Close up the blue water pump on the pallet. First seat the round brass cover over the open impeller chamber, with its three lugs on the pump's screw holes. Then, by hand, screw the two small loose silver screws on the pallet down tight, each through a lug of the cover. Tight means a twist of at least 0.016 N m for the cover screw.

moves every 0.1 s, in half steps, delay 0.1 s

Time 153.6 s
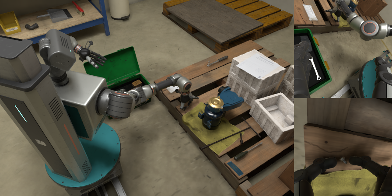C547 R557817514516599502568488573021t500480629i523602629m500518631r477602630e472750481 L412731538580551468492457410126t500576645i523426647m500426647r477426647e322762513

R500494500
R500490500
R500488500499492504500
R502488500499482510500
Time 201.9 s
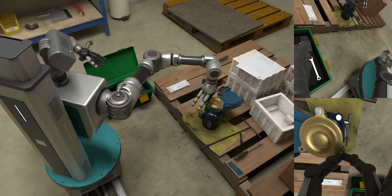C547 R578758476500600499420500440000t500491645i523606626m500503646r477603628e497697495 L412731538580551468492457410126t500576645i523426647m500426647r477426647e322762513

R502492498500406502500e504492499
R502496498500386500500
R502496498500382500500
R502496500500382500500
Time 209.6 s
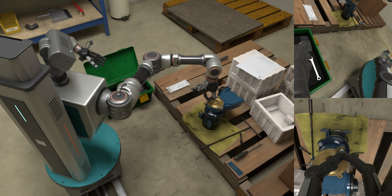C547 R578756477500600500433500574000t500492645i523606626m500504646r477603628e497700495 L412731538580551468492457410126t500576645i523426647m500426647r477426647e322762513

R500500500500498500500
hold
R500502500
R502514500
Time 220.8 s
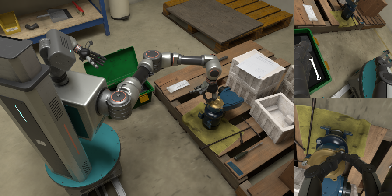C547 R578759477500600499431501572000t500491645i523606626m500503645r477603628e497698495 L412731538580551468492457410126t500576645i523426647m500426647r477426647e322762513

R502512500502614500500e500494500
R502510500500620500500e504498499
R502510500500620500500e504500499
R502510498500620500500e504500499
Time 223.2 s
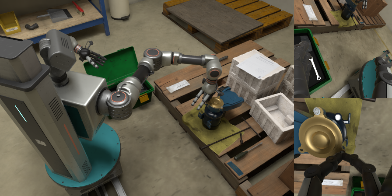C547 R578758476500600499429500430000t500491645i523606626m500503646r477603628e497694495 L412731538580551468492457410126t500576645i523426647m500426647r477426647e322762513

R502496498500386500500e504494499
R502496500500384502500
R502496500500382502500e504496499
R502498500500382500500
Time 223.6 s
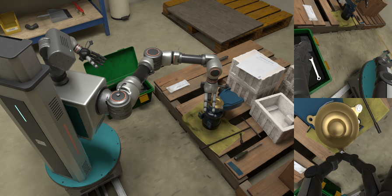C547 R578757476500600499497499400000t500491645i523606626m500503646r477603628e498694495 L412731538580551468492457410126t500576645i523426647m500426647r477426647e321761513

R502496500502382500500
R502498500500382500500e500498500
R502500500500382500500
R502500502500382502500
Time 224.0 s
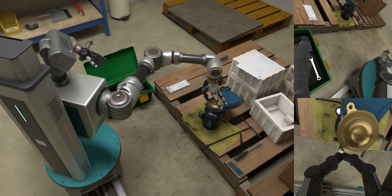C547 R579757476500600500577499436000t500491645i523606626m500503646r477603628e498693495 L412731538580551468492457410126t500576645i523426647m500426647r477426647e322762513

R502502502500382502500e504496499
R500502502500382500500
R499498504500382500500
R499500504500384500500
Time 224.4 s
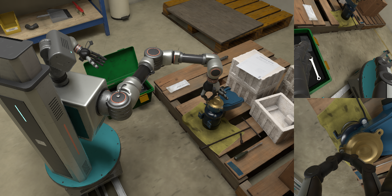C547 R579757476500600500598500520000t500491645i523606626m500503646r477603628e498693495 L412731538580551468492457410126t500576645i523426647m500426647r477426647e322762514

R500502502500384500500e500500500
R498500502500382500500
R498500502500382502500
R498502500498382502500e500500500
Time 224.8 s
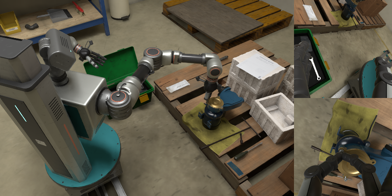C547 R579757477500600500546500589000t500491645i523606626m500503646r477603628e498693495 L412731538580551468492457410126t500576645i523426647m500426647r477426647e322761513

R498500500500382500500
R498498500500382500500
R498502500500382500500e496500501
R498502500500390502500
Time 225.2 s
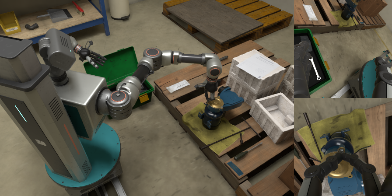C547 R578757477500600500459501591000t500491645i523606626m500503646r477603628e497694495 L412731538580551468492457410126t500576645i523426647m500426647r477426647e322761513

R498498498500432500500
hold
R500500500500498500500
hold
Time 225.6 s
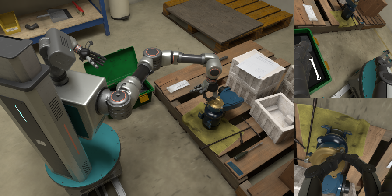C547 R578757477500600500426500567000t500491645i523606626m500503646r477603628e497694495 L412731538580551468492457410126t500576645i523426647m500426647r477426647e321761513

R500504500
R500514500
R500526500500508500500
R502520500500550500500e504506499
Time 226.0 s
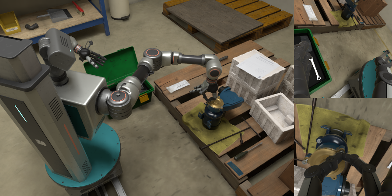C547 R578759477500600500427500569000t500491645i523606626m500503645r477603628e497695495 L412731538580551468492457410126t500576645i523426647m500426647r477426647e321761513

R502512500500594500500e500500500
R502512500500614500500e504502499
R502510500500618500500e504500499
R502510500500620500500e504502499
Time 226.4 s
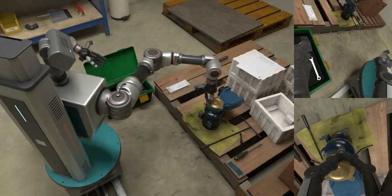C547 R579759477500600500486500599000t500491645i523606626m500503645r477603628e497695495 L412731538580551468492457410126t500576645i523426647m500426647r477426647e322762513

R502510498500620500500e504502499
R500510498500620500500
R500510498500620500500
R500512498500618500500
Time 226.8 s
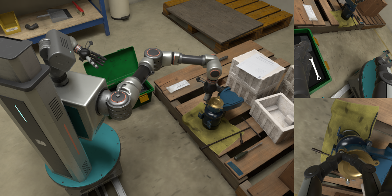C547 R579759477501600500569500572000t500491645i523606626m500503645r477603628e498695495 L412731538580551468492457410126t500576645i523426647m500426647r477426647e322762514

R500512498500618500500e504498499
R500510498500620500500
R498510498502620500500
R498512498500618500500
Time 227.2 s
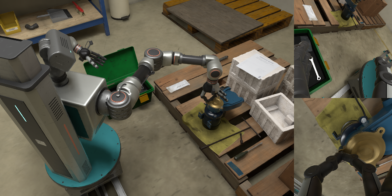C547 R579759476500600500598500480000t500491645i523606626m500503645r477603628e498694495 L412731538580551468492457410126t500576645i523426647m500426647r477426647e322762513

R498512500500618500500e500502500
R498510500500618500500e496498501
R498510500500618500500e500504500
R498510500500620500500e500506500
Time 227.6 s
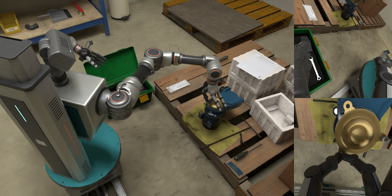C547 R579759476500600499556499417000t500491645i523606626m500503645r477603628e498694495 L412731538580551468492457410126t500576645i523426647m500426647r477426647e322762513

R496512501500620500500e496504501
R496512501500618500500e496504501
R498510502500618500500e496500501
R498510502502620500500e496500501
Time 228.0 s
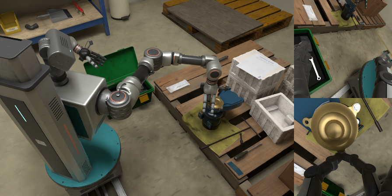C547 R578759476500600499459499409000t500491645i523606626m500503645r477603628e498694495 L412731538580551468492457410126t500576645i523426647m500426647r477426647e322762513

R497510504502612500500e500506500
R499500504500570500500e496500501
R500492502500516500500
R500490500500454500500
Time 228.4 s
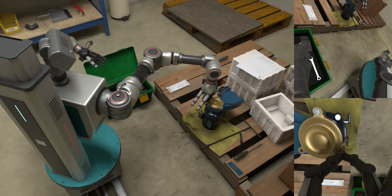C547 R578759476500600500420500440000t500491645i523606626m500503646r477603628e497693495 L412731538580551468492457410126t500576645i523426647m500426647r477426647e322761513

R502492498500406500500
R502496498498386502500e504496499
R502496498498382502500
R502496500500382500500
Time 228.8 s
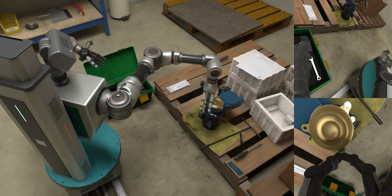C547 R578758476500600499475499403000t500491645i523606626m500503646r477603628e498693495 L412731538580551468492457410126t500576645i523426647m500426647r477426647e322762513

R502498500502382500500e504494499
R502498500500382500500
R502498502500382500500
R502500502500382502500e504498499
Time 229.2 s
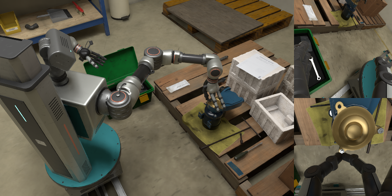C547 R579757476500600500560499420000t500491645i523606626m500503646r477603628e498692495 L412731538580551468492457410126t500576645i523426647m500426647r477426647e322761513

R502500500500382502500
R500500502500382500500
R499500504500382500500e496498501
R500500502500382500500
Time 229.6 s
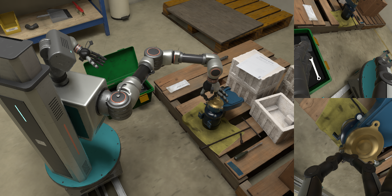C547 R579757476500600500600500498000t500491645i523606626m500503646r477603628e498693495 L412731538580551468492457410126t500576645i523426647m500426647r477426647e322762514

R500500502500384500500e502492500
R498502502500384502500
R498500502500382502500
R500500500500382500500
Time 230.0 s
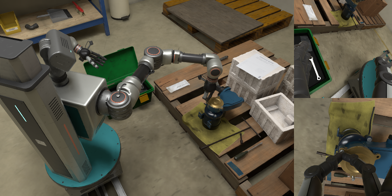C547 R579757477500600500565500576000t500491645i523606626m500503646r477603628e498692495 L412731538580551468492457410126t500576645i523426647m500426647r477426647e322762513

R498500500500382500500e498494502
R498500500500382500500
R498500500500382500500
R498502500498382500500
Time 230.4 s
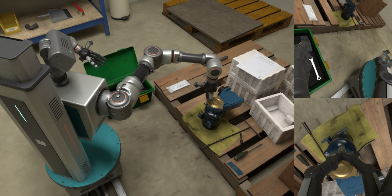C547 R578757477500600500480500598000t500491645i523606626m500503646r477603628e498691495 L412731538580551468492457410126t500576645i523426647m500426647r477426647e322762514

R498500500498390500500e498494502
R498500500500432500500
hold
R500502500
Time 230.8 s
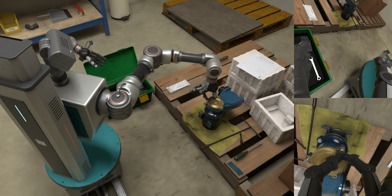C547 R578757477501600500426500567000t500491645i523606626m500503646r477603628e497691495 L412731538580551468492457410126t500576645i523426647m500426647r477426647e322762513

hold
R500502500
R500514500
R500526500500508500500
R500520500500548500500
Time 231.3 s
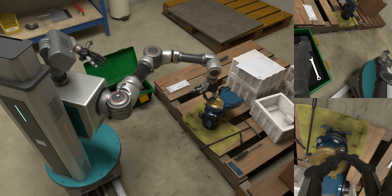C547 R578758477500600500426500567000t500491645i523606626m500503646r477603628e497692495 L412731538580551468492457410126t500576645i523426647m500426647r477426647e322762513

R502508500500594500500
R502510500500616500500
R502510500500618500500e504500499
R502510500502618500500
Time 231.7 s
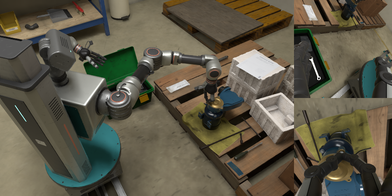C547 R578760477501600499475501597000t500491645i523606626m500503646r477603628e497694495 L412731538580551468492457410126t500576645i523426647m500426647r477426647e322762513

R502508498502620500500
R502508498500620500500
R500510498500618500500e504500499
R500510498502618500500
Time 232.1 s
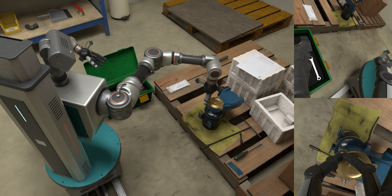C547 R579760477501600499569500573000t500491645i523606626m500503646r477603628e498693495 L412731538580551468492457410126t500576645i523426647m500426647r477426647e322762513

R500510498502620500500
R498508498500620500500
R498508500500618500500e500504500
R498510500500618500500e500500500
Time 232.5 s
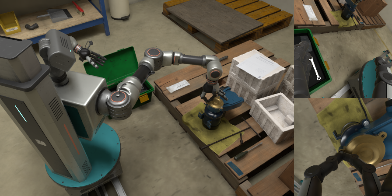C547 R579760476500600500600500502000t500491645i523606626m500503646r477603628e498694495 L412731538580551468492457410126t500576645i523426647m500426647r477426647e322762513

R498510500500620500500
R498508500500620500500
R498508500500618500500e496502501
R498510502500618498500e498498502
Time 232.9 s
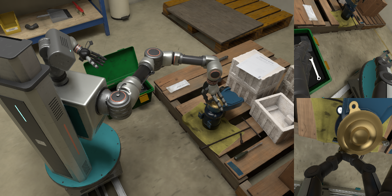C547 R579760476500600499564500423000t500491645i523606626m500503646r477603628e498694494 L412731538580551468492457410126t500576645i523426647m500426647r477426647e322762513

R498510502500618498500e498498502
R498510502500618500500
R500508502500620500500
R499510504500620500500
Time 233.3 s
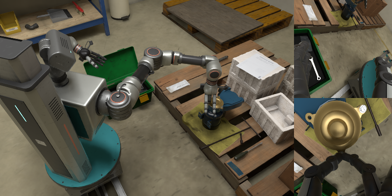C547 R578760476500600499481500402000t500491645i523606626m500503646r477603628e498693495 L412731538580551468492457410126t500576645i523426647m500426647r477426647e322762514

R499508504500610500500e500500500
R500498502500568500500
R500490502500518500500
R502488500500456500500
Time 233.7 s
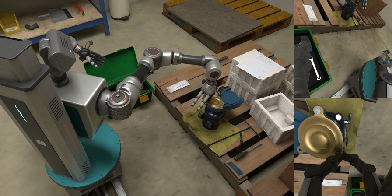C547 R578760476500600499420500440000t500491645i523606626m500503646r477603628e497693495 L412731538580551468492457410126t500576645i523426647m500426647r477426647e322762513

R502490498500406500500
R502496498500386500500e500494500
R502496500500382500500
R502496500500382502500
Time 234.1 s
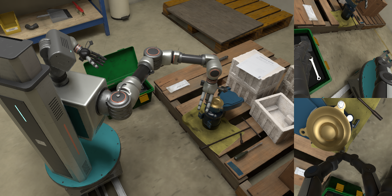C547 R578758476500600499464500407000t500491645i523606626m500503646r477603628e497692495 L412731538580551468492457410126t500576645i523426647m500426647r477426647e322762513

R502498500500382502500e504492499
R502498500500382500500
R502498500500382500500
R502502502500382500500
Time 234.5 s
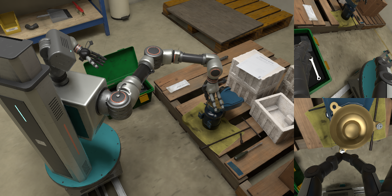C547 R579757476500600499551499414000t500491645i523606626m500503646r477603628e498691495 L412731538580551468492457410126t500576645i523426647m500426647r477426647e322762513

R502500502500382500500e502494500
R500500502500382500500
R500500502500382502500
R500502502500382502500e504498501
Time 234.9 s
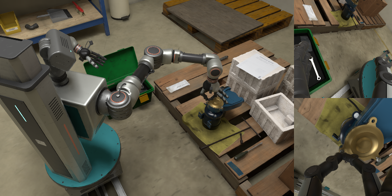C547 R579757476501600500599499486000t500491645i523606626m500503646r477603628e498691495 L412731538580551468492457410126t500576645i523426647m500426647r477426647e322762513

R500500502500382500500
R498500502500382500500
R498500502500384502500e500498502
R498500500500384502500
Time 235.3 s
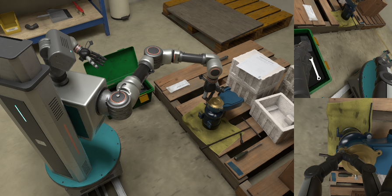C547 R579757477500600500564500577000t500491645i523606626m500503646r477603628e498691495 L412731538580551468492457410126t500576645i523426647m500426647r477426647e322762513

R498500500500382500500e500494502
R498502500500382500500
R498500500500382500500e500494500 Le500500500
R498500500498382500500
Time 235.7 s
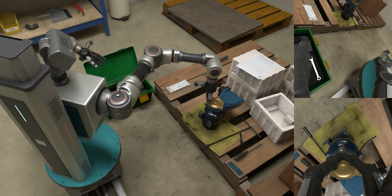C547 R578757477500600500492500600000t500491645i523606626m500503646r477603628e498690495 L412731538580551468492457410126t500576645i523426647m500426647r477426647e322761513

R498498500498390500500
R500500500500432500500e502494500 Le500500502
hold
R500498500500498500500
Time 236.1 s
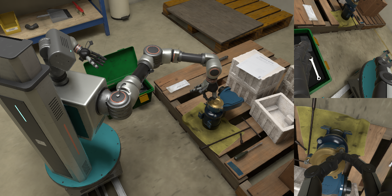C547 R578757477500600500427500568000t500491645i523606626m500503646r477603628e497690495 L412731538580551468492457410126t500576645i523426647m500426647r477426647e322762513

R500500500
R500504500
R500516498
R500526498500508500500
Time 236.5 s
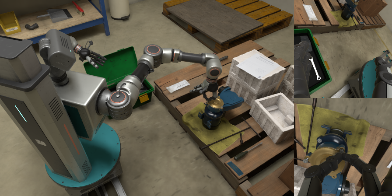C547 R578757477500600500426500567000t500491645i523606626m500503646r477603628e497689495 L412731538580551468492457410126t500576645i523426647m500426647r477426647e322762513

R502520500500550500500
R502512502500594500500
R502512500500614500500e500504500
R502512500500618500500e504500499
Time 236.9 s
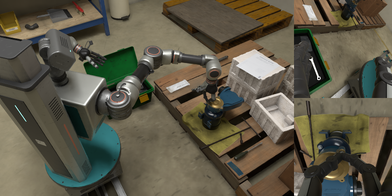C547 R578760477500600500455500589000t500491645i523606626m500503645r477603628e498692495 L412731538580551468492457410126t500576645i523426647m500426647r477426647e321762513

R502510500500620500500
R502510498500620500500
R502512498500618500500
R500512498502618500500e504500499
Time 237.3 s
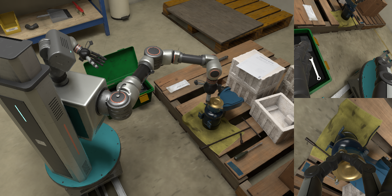C547 R579760477500600499551500586000t500491645i523606626m500503645r477603628e498693495 L412731538580551468492457410126t500576645i523426647m500426647r477426647e322762514

R500510498502620500500
R500510498500620500500
R500512500500618500500
R498510500500618500500e500506500
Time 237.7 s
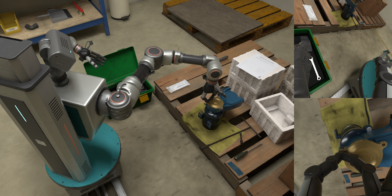C547 R579760476500600500597500525000t500491645i523606626m500503645r477603628e499692494 L412731538580551468492457410126t500576645i523426647m500426647r477426647e322762514

R498510500500620500500
R498512500500620500500e500504500
R498512500500618500500
R498510500500618500500e496502501
